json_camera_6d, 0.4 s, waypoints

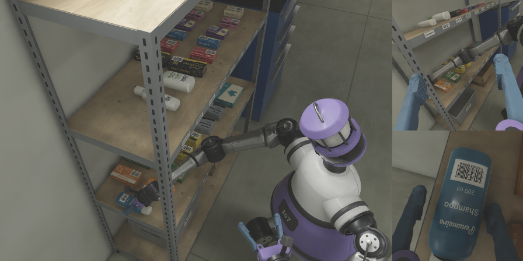R -299 344 1575, -57 42 71, 40 -62 68, 88. L 191 279 1011, -25 -65 72, 97 -18 18, 100. Camera 1404, 0 -69 -72
{"right": {"position": [-0.299, 0.344, 1.575], "rotation": [-0.723, -0.665, -0.184, 0.395, -0.618, 0.679], "gripper": 0.088}, "left": {"position": [0.191, 0.279, 1.011], "rotation": [-0.009, -0.739, -0.674, 0.968, -0.176, 0.179], "gripper": 0.100}}

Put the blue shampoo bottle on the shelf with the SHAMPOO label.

{"right": {"position": [-0.299, 0.344, 1.575], "rotation": [-0.725, -0.662, -0.190, 0.388, -0.620, 0.681], "gripper": 0.048}, "left": {"position": [0.190, 0.279, 1.012], "rotation": [-0.010, -0.739, -0.674, 0.968, -0.176, 0.179], "gripper": 0.100}}
